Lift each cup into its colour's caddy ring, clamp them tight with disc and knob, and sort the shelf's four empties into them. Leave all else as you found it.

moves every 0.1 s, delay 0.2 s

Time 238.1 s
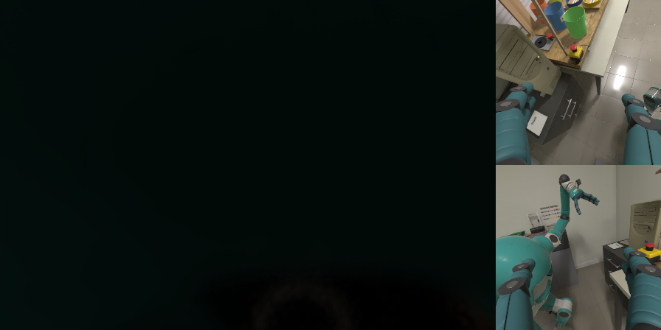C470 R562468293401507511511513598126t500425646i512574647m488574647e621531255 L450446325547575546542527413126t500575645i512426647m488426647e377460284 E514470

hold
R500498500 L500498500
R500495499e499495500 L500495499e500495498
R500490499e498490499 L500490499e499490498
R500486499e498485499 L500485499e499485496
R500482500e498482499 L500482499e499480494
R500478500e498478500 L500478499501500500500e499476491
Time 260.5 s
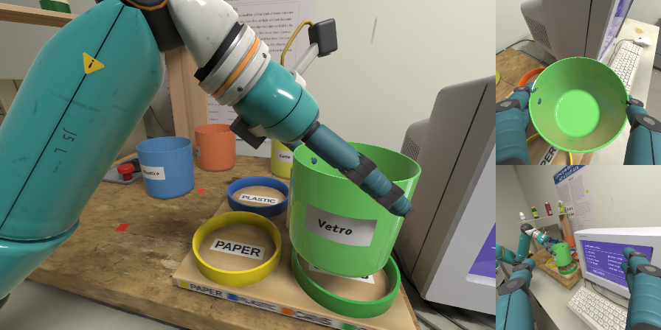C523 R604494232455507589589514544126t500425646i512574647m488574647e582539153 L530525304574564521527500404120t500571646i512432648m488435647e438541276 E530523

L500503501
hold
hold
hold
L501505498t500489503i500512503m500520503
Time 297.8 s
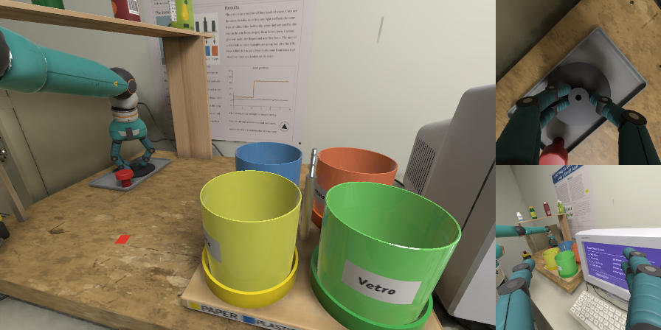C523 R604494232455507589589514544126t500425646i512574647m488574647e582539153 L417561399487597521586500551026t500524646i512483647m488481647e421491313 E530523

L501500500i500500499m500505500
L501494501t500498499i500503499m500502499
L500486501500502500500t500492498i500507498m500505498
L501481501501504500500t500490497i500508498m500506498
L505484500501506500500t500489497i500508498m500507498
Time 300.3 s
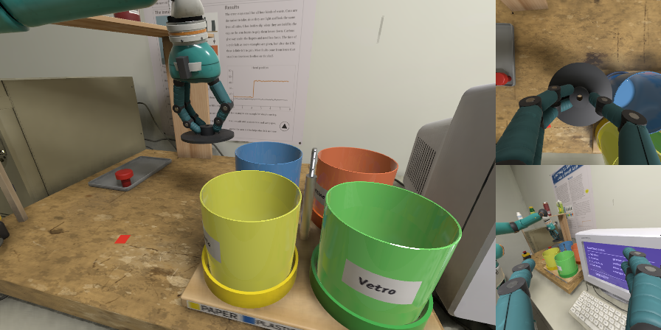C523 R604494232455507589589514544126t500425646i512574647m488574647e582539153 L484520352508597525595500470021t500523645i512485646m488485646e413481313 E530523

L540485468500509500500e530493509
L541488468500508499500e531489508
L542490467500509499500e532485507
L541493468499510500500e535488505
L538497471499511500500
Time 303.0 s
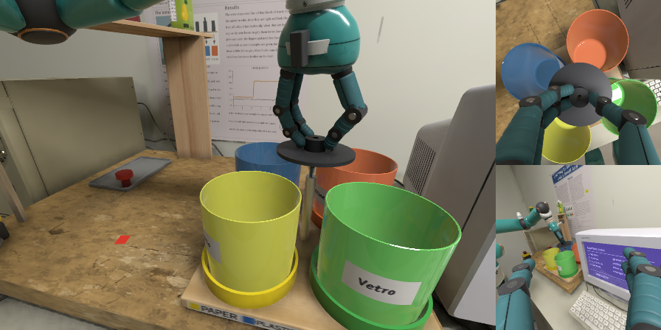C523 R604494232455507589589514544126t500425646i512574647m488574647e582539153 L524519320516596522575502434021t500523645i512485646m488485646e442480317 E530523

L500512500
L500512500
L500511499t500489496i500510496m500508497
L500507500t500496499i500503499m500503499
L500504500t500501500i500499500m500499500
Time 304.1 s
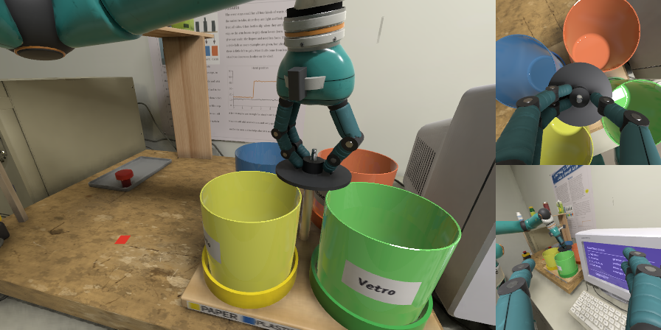C523 R604494232455507589589514544126t500425646i512574647m488574647e582539153 L524527320516596522575502434029t500528645i512481647m488482646e442484317 E530523

Lt500498500m500489501
hold
L500499500
L500492500m500498501
L500484501500499500500m500500501
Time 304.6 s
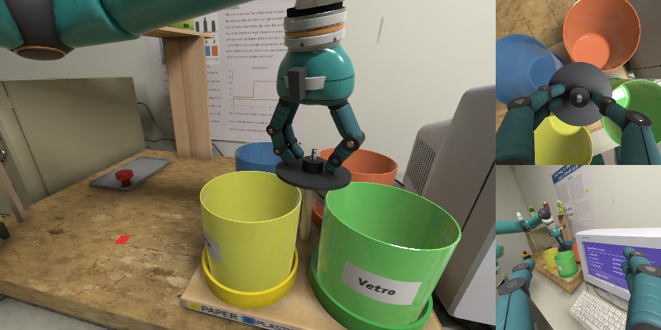C523 R604494232455507589589514544126t500425646i512574647m488574647e582539153 L524527320516596522575502434042t500529645i512472647m488467646e442483317 E530523

L500477501500497500500m500505500
L498475502500496500500t500506500i500494500m500501499
L491479510500493500500t500513500i500487500m500492499
L482485518499489501500m500491500
L473492528499486501500
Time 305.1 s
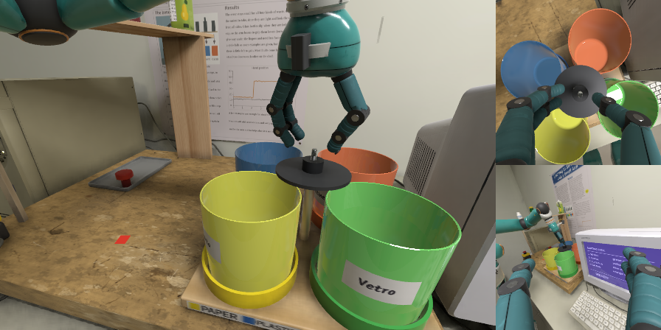C523 R604494232455507589589514544126t500425646i512574647m488574647e582539153 L524516321515596523578502438047t500532645i512469647m488467647e442478318 E530523

L467497534499484500500
L464503536499482500500
L464506536499482500500
L465509535499482500500
L465512535499482500500
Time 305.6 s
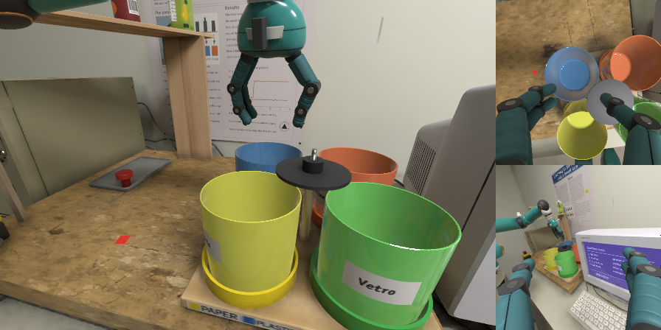C523 R604494232455507589589514544126t500425646i512574647m488574647e582539153 L507514338508597524593501463065t500542645i512459647m488459647e429475317 E530523

L465516534499483500500
L466519533499483500500
L467524531500483500500
L469529528500483500500
L472534524499484500500
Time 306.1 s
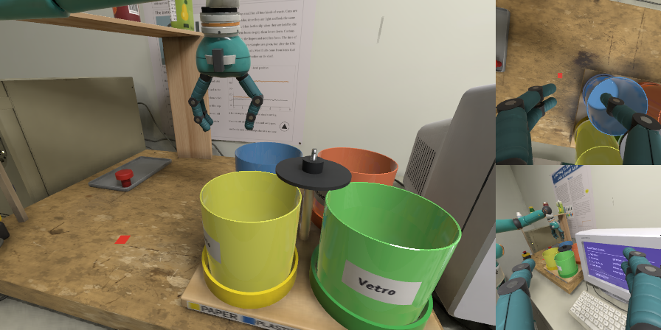C523 R604494232455507589589514544126t500425646i512574647m488574647e582539153 L488523357501597522600500496065t500542645i512459647m488459647e419478315 E530523

L475538521499486500500
L479537518500486500500
L482532514501485500500
L488521509500486500500
L494511505500489500500
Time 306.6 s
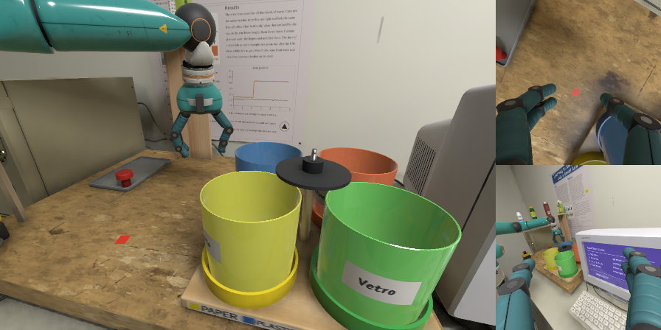C523 R604494232455507589589514544126t500425646i512574647m488574647e582539152 L474542369495598520597500525065t500542645i512459647m488459647e417485313 E530523

L499504502500494500500
hold
hold
Le499504499
Le500511498
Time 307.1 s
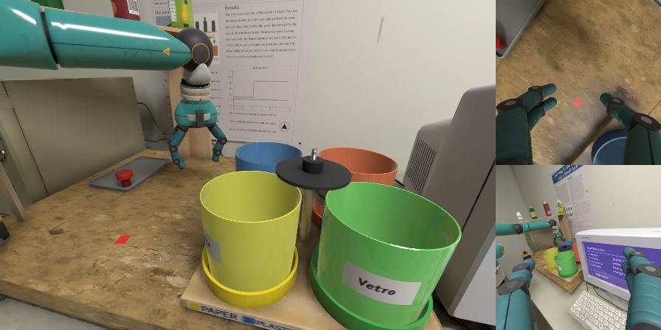C523 R604494232455507589589514544126t500425646i512574647m488574647e582539153 L471546371492598519593500538065t500542645i512459647m488459647e418486313 E530523

Le502518496
L501499500e504521495
Le505522494
Le507522494
Le508521494
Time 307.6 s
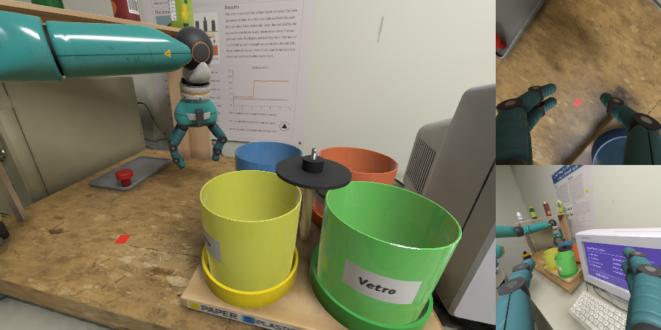C523 R604493232455507589589514544126t500425646i512574647m488574647e582539153 L472546371492598519593500537065t500542645i512459647m488459647e419495311 E530523

Le509520493
Le509517494
hold
hold
hold
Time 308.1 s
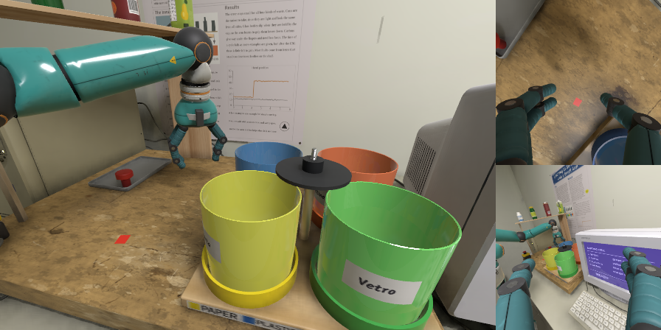C523 R604494232455507589589514544126t500425646i512574647m488574647e582539153 L471546371492598519593500537065t500542645i512459647m488459647e424504308 E530523

hold
L497501501500497499500
L491503501499493499500e494497500
L478508502498489499500e486495499
L466512503498487499500
L457518501497484498500
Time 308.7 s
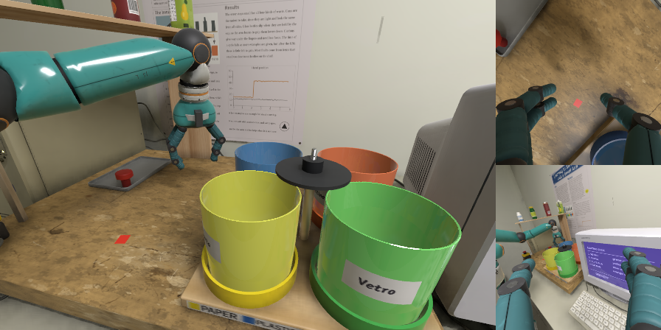C523 R604494232455507589589514544126t500425646i512574647m488574647e582539153 L469547371492598517590500544065t500542645i512459647m488459647e421503308 E530523

L453520498497482498500
L452520495497482497500
L452516494497482497500
L453504499496483496500
L454491507496484496500e485492496
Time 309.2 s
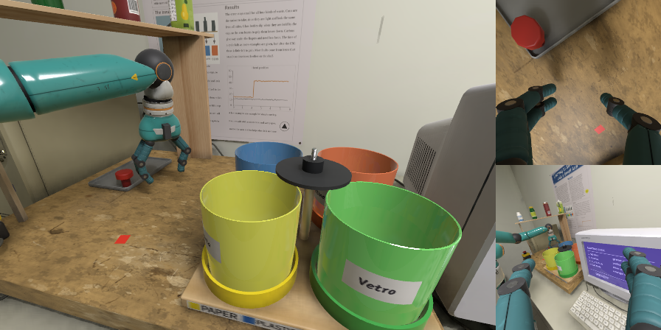C523 R604494232455507589589514544126t500425646i512574647m488574647e582539153 L444557370492599509572500570065t500542645i512459647m488459647e406505302 E530523

L458483512497484496500e492488501
L465482513497485496500
L476485510498487497500
L487495505498490498500
L494498503499495499500
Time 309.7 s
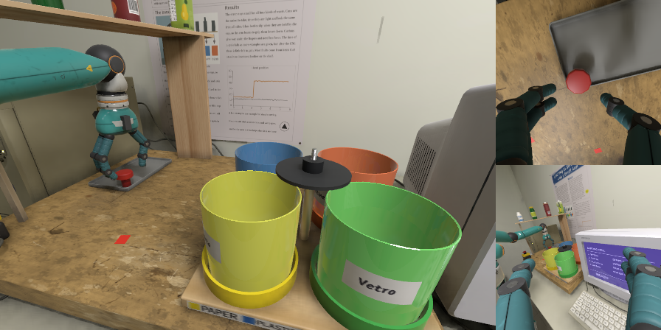C523 R604494232455507589589514544126t500425646i512574647m488574647e582539153 L422551374499600501548500588065t500542645i512459647m488459647e402499302 E530523

L498499501500498500500
hold
hold
hold
L501504501t500495500i500505500m500505500
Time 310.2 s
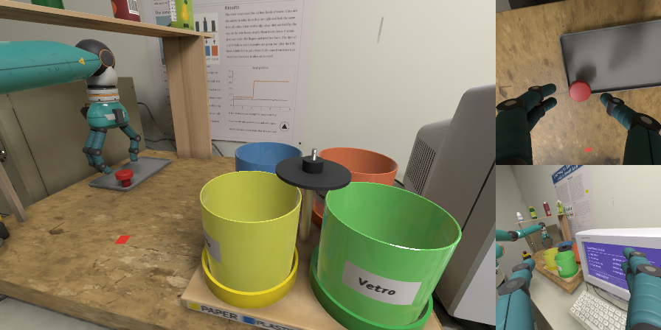C523 R604494232455507589589514544126t500425646i512574647m488574647e582539153 L420550375500600500541500591065t500542645i512459647m488459647e402498303 E530523

L502508501
L502513501t500498500i500502500m500502500
L501515501t500492499i500506499m500506499
L501514500t500495500i500505500m500505500
L501510500t500495500i500505500m500505500
Lt500496500i500505500m500505500
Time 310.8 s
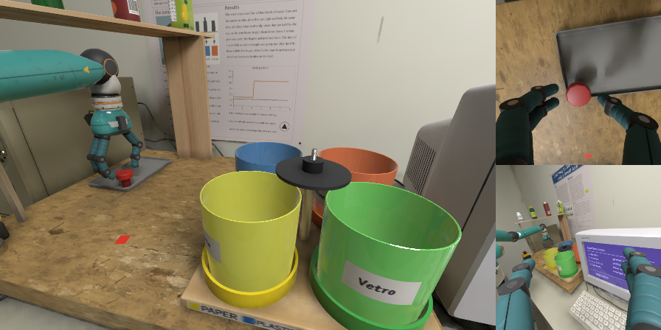C523 R604494232455507589589514544126t500425646i512574647m488574647e582539153 L421556376500600500541500591052t500535645i512465646m488465646e404500303 E530523

L500501500t500495500i500505500m500505500
L500500500i500505500m500505500
Lt500496500i500505500m500505500
Lt500496500i500505500m500505500
Lt500496500i500505500m500505500
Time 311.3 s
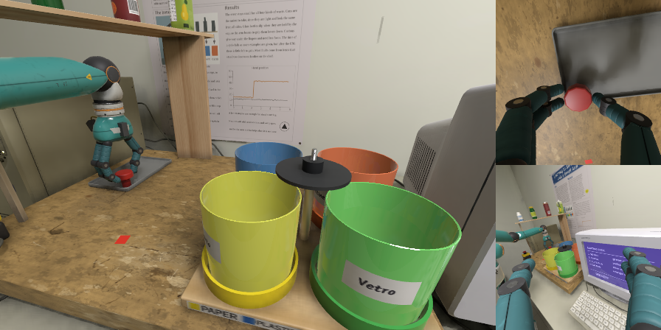C523 R604494232455507589589514544126t500425646i512574647m488574647e582539153 L421558376500600500541500591039t500528645i512472646m488472647e404501303 E530523

Lt500499500i500501500m500501500
Lt500491497i500506498m500506498
Lt500483494i500512496m500513496
Lt500478492i500516495m500517495
hold
Lm500517495
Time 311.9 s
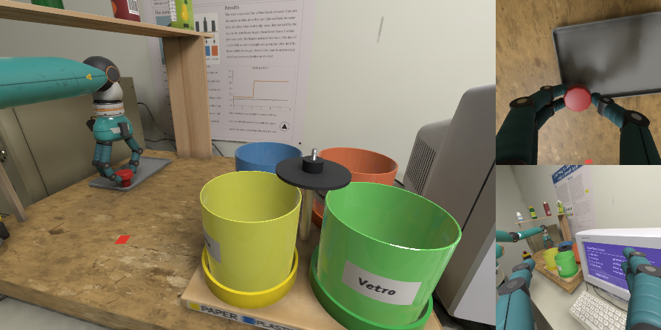C523 R604494232455507589589514544126t500425646i512574647m488574647e582539153 L421558376500600500541500591033t500525645i512476646m488475646e404501303 E530523

L500499500
L500493500500499500500
L501486500500498500500
L504484499500496500500
L509487496500493500500
L520490491500491500500
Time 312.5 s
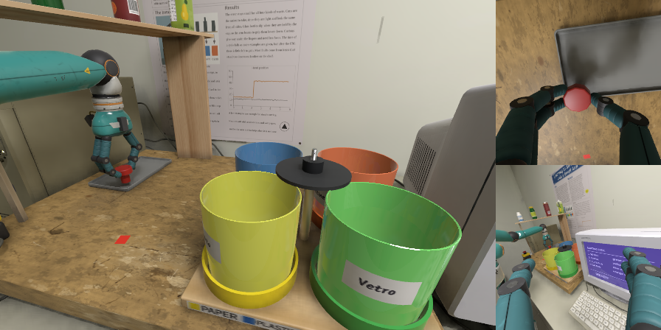C523 R604494232455507589589514544126t500425646i512574647m488574647e582539153 L422553376500600500538500592032t500525645i512476646m488475646e403499303 E530523

L531493485500490500500e502512496
L541496480500490500500e507516497
L547496478500489500500e507510499
L549491478500487499500e505498503
L548487477499485499500e504490507
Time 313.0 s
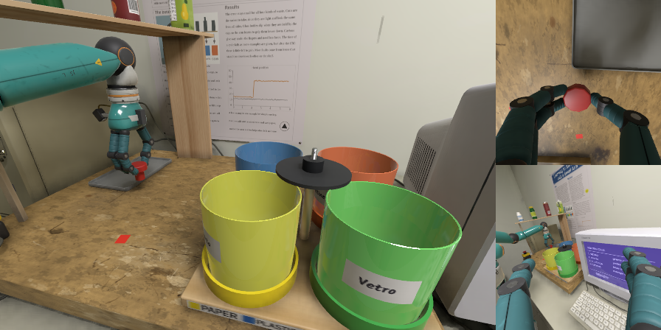C523 R604494232455507589589514544126t500425646i512574647m488574647e582539153 L440549367499600501520499598032t500525645i512476646m488475646e405504302 E530523

L545481478500484500500e505483510
L543477478500484500500e507479512
L541471479500483499500e509475513
L539469479499482499500e511472514
L537466480499481499500e513469515
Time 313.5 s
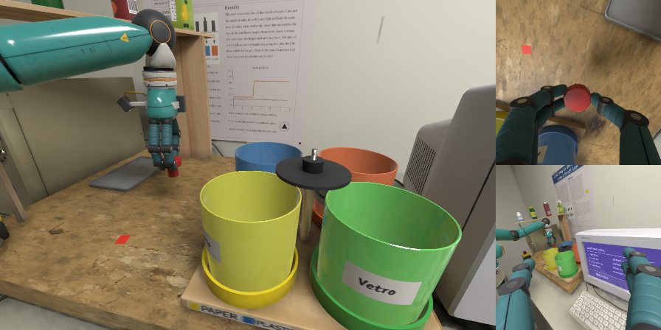C523 R604494232455507589589514544126t500425646i512574647m488574647e582539153 L464538355500600501491499600032t500525645i512476646m488475646e408495307 E530523

L537465481499481499500e516468515
L538466480500482500500e520468513
L539468479500482500500e523468512
L541471478499483499500e526468511
L542476476499484500500e530473509
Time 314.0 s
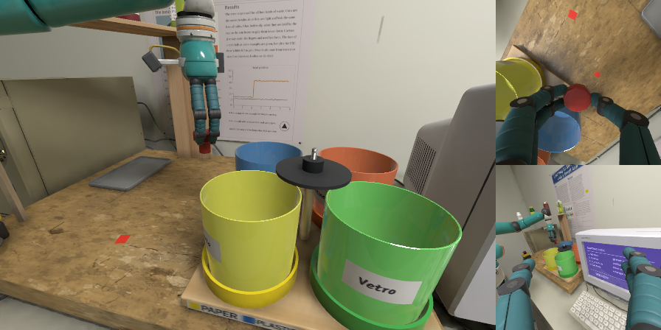C523 R604493232455507589589514544126t500425646i512574647m488574647e582539153 L485520343500600501458499591032t500525645i512476646m488475646e418477314 E530523

L543477476500484500500e533475507
L545481475500485499500e536483505
L546486475500485499500e539486504
L545489475500484500500e540485502
L540495478500483500500e537491500
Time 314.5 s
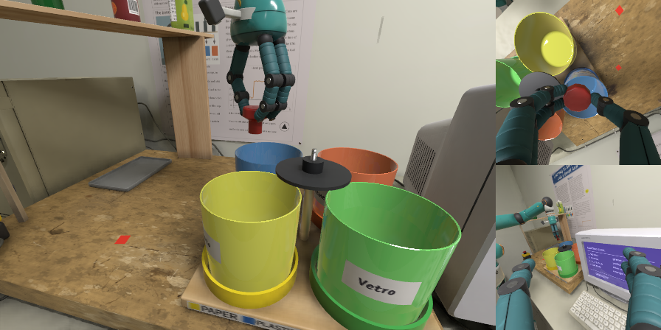C523 R604494232455507589589514544126t500425646i512574647m488574647e582539153 L509509330500600500433500574032t500525645i512476646m488475646e437466318 E530523

L533500481500483499500
L521505488500486499500
L510509495500489500500
L504507499500494500500
hold
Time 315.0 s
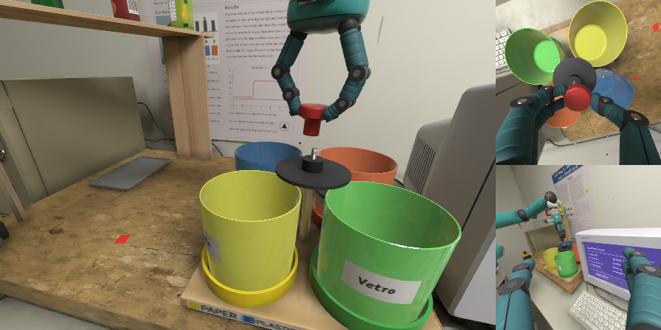C523 R604493232455507589589514544126t500425646i512574647m488574647e582539153 L524510321500600500415500553032t500525645i512476646m488475646e451464318 E530523

hold
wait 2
L500504498500500499500
L501507497501500498500
L500508498501500498500
L500507500
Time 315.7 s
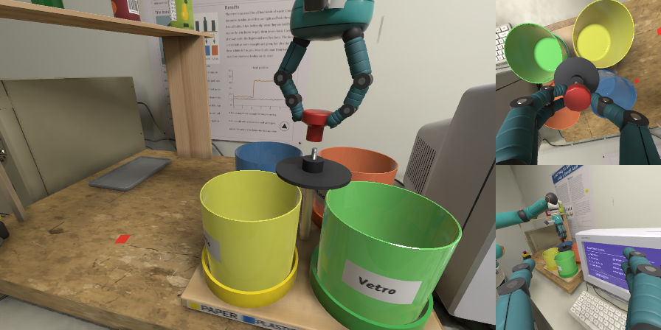C523 R604493232455507589589514544126t500425646i512574647m488574647e582539153 L525512321501600500414501552032t500525645i512476646m488475646e450465318 E530523

L500506500
L500506500
L500507500
L500506500
L500504500
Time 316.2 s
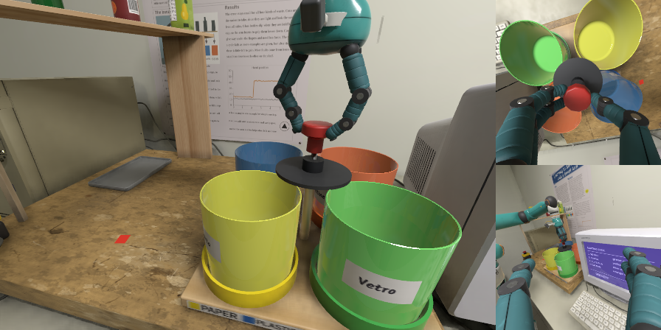C523 R604493232455507589589514544126t500425646i512574647m488574647e582539153 L525515320502600501414501552032t500525645i512476646m488475646e449467318 E530523

hold
hold
L500502500500522501500
L500502500501544501500
L500502500501552501500
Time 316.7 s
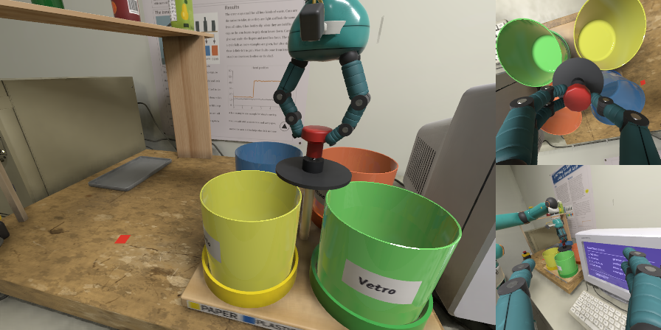C523 R604494232455507589589514544126t500425646i512574647m488574647e582539153 L525516321502600501422501562032t500525645i512476646m488475646e449468318 E530523

L500502500501553501500
L500502500501554501500
L500502500501554500500
L500502500501553500500
L500502500501553501500
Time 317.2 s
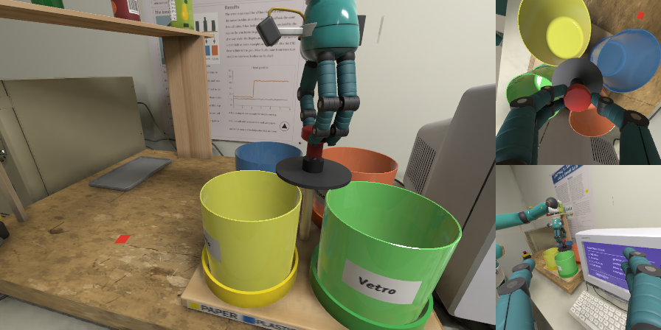C523 R604494232455507589589514544126t500425646i512574647m488574647e582539153 L525516321503600501508499600032t500525645i512477646m488476646e449468318 E530523

L501502499501554501500
L500502499501554501500
L500502499501554500500
L500502499501553500500
L500502499501553500500
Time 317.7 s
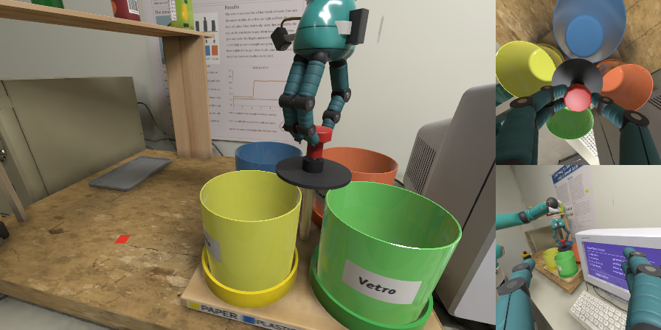C523 R604494232455507589589514544126t500425646i512574647m488574647e582539153 L525516321502600500588498547032t500525645i512477646m488476646e450467318 E530523

L500502499501554500500
L500502499501554500500
L500502498501554500500
L500502498501554500500
L499502499501553500500
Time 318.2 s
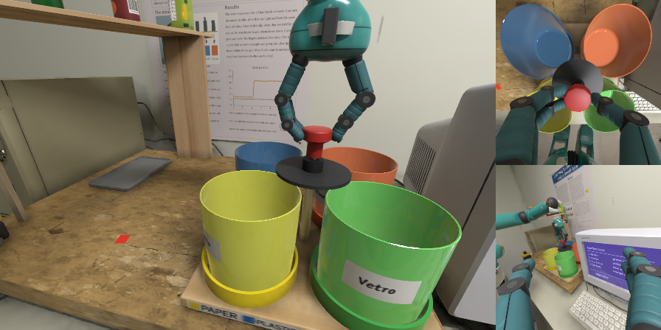C523 R604494232455507589589514544126t500425646i512574647m488574647e582539153 L525516321502600501588499452032t500525645i512477646m488476646e450467318 E530523

L499502499501553500500
L499502499501554501500
L499502499500554501500
L499502499500553501500
L499502499500553500500
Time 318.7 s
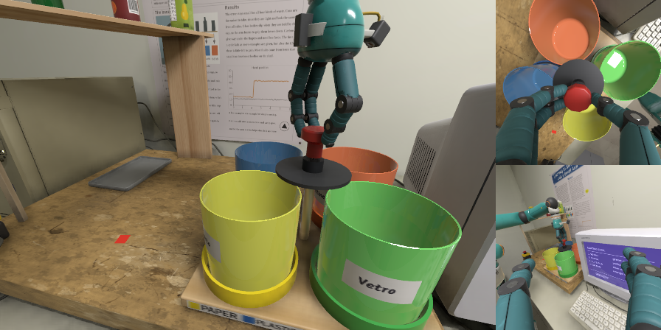C523 R604493232455507589589514544126t500425646i512574647m488574647e582539153 L525516320502600501507501400032t500525645i512476646m488476646e450467318 E530523

L499502499501554500500
L498502500501554500500
L499502500501553501500t500485495i500512497m500513496
L499502500501553501500t500495499i500504499m500505499
L499502500500550501500t500501500i500499500m500499500
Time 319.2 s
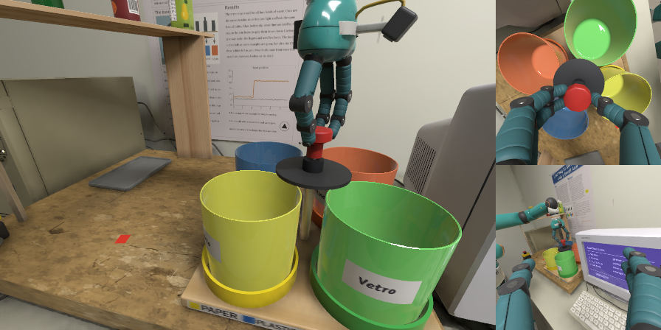C523 R604493232455507589589514544126t500425646i512574647m488574647e582539153 L525516320503600501421503439032t500525645i512476646m488475646e449467318 E530523

L499502500500532501500t500502500i500498500m500498500
Lt500503500i500497500m500497500
Lt500504500i500496500m500496500
Lt500508500i500492500m500492500
Lt500506500i500494500m500494500
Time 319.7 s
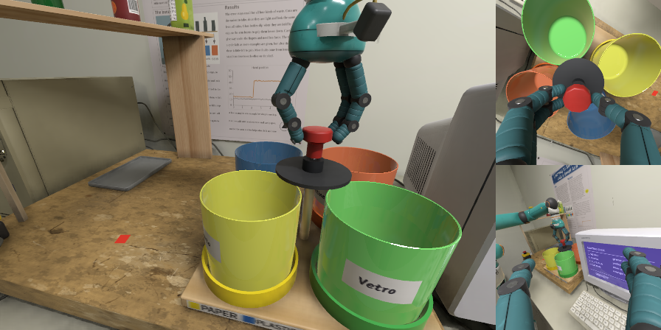C523 R604493232455507589589514544126t500425646i512574647m488574647e582539153 L525517320502600501402502482040t500529645i512472646m488472647e449467318 E530523

hold
L500500500500494500500m500499500
L500500500500473500500
L500500500499454499500
L500500500499447499500
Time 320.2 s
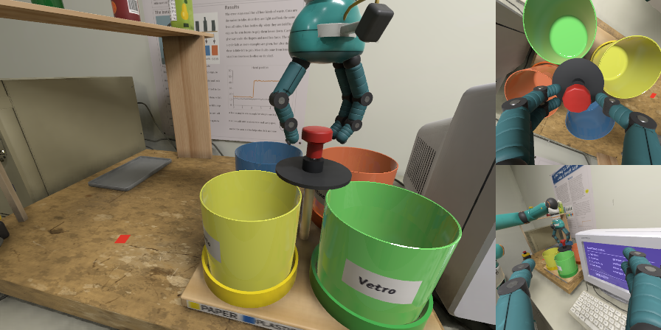C523 R604493232455507589589514544126t500425646i512574647m488574647e582539153 L525517320502600501406502465051t500535645i512467646m488466647e450467318 E530523

L500500500499445500500
L500500500499445500500
L500500500499445499500
L500500501500445499500
L500500501500445500500
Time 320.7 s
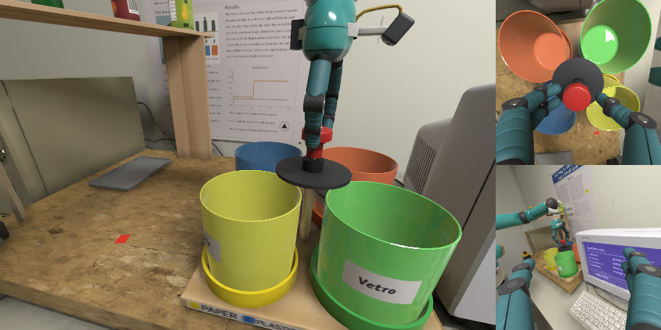C523 R604493232455507589589514544126t500425646i512574647m488574647e582539153 L525517320502600501481501402051t500535645i512467646m488466647e449468318 E530523

L500500500499445500500
L500500500499445499500
L500500500499446499500
L500500500499446499500
L501500500499445500500e501497500
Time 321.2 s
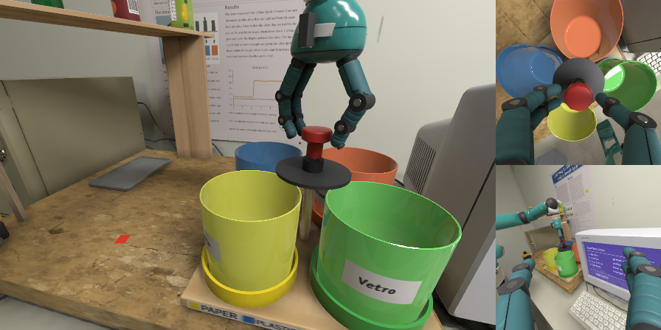C523 R604493232455507589589514544126t500425646i512574647m488574647e582539153 L525517320502600501574499433051t500535645i512467646m488466647e449468318 E530523

L501500500499445500500
L500500500499445500500
L499500500499445500500
L500500500500445500500
L500500500500445499500
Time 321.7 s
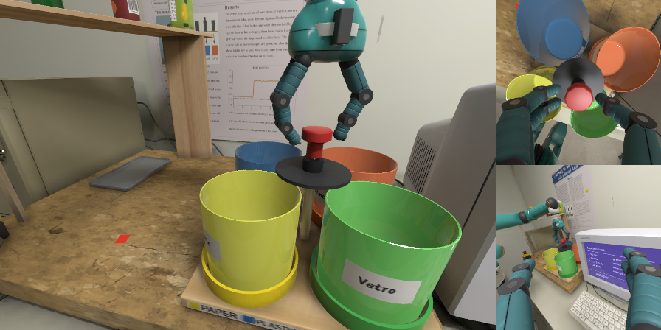C523 R604493232455507589589514544126t500425646i512574647m488574647e582539153 L525517320502600500595498530051t500535645i512467646m488466647e450467318 E530523

L500500500499445499500
L500500500499445500500
L500500500499445500500
L500500500499446499500
L500500500499446499500
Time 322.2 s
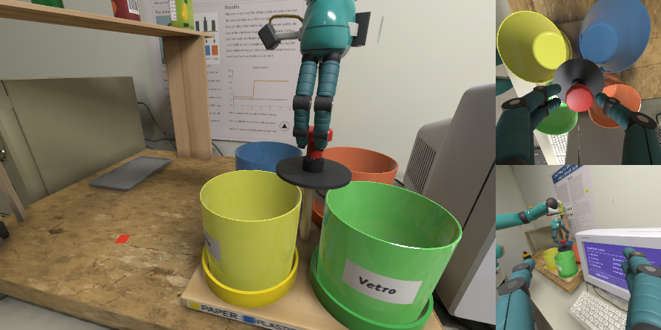C523 R604493232455507589589514544126t500425646i512574647m488574647e582539153 L525516320502600501523499597051t500535645i512467646m488466647e450468318 E530523

L500500500499445500500
L500500500499445500500
L501500500499445500500t500495500i500505500m500506500
L500500500499445499500t500489500i500511500m500512500
L500499500500452499500t500489500i500511500m500512500
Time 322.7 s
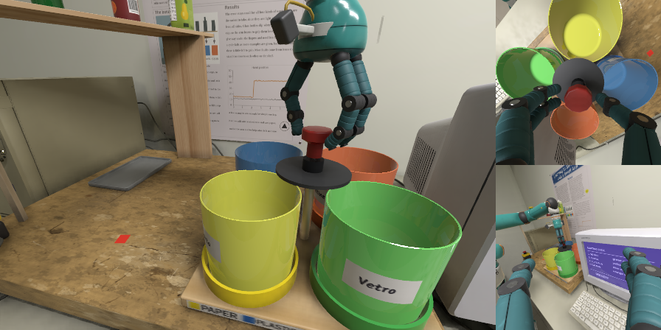C523 R604493232455507589589514544126t500425646i512574647m488574647e582539153 L525517320502600501428501570049t500534645i512468646m488467647e450468318 E530523

L500500501500473500500t500495500i500503500m500503500
Lt500495498i500503499m500504498
L500500500t500487495i500509497m500510496
L500500500500500500500t500480493i500514496m500516495
Lm500515496
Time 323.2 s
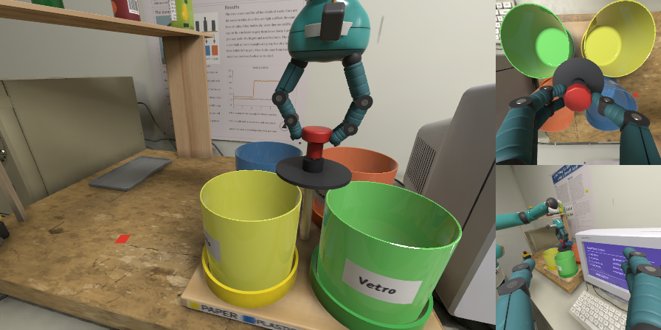C523 R604493232455507589589514544126t500425646i512574647m488574647e582539152 L525517320502600501405502532033t500526645i512476646m488475646e450468318 E530523

Lt500480493i500515496m500517495
L500499500500507500500t500480493
L500499500500527500500
L500500500501546500500
L500500500501554500500
L500500500501555501500
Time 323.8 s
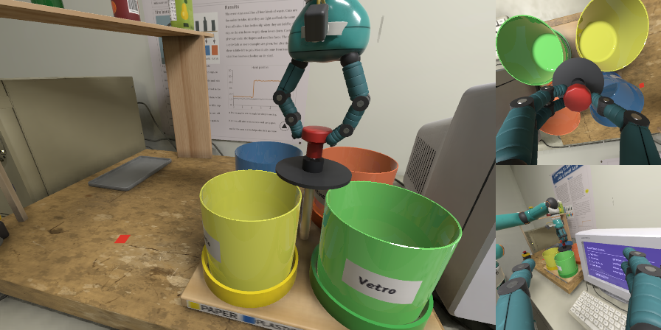C523 R604493232455507589589514544126t500425646i512574647m488574647e582539152 L525517321502600501423501564032t500525645i512476646m488476646e449468318 E530523

L500500500501555501500
L500500499501555501500
L500500499501555501500
L500500499501555501500
L500500499501555500500
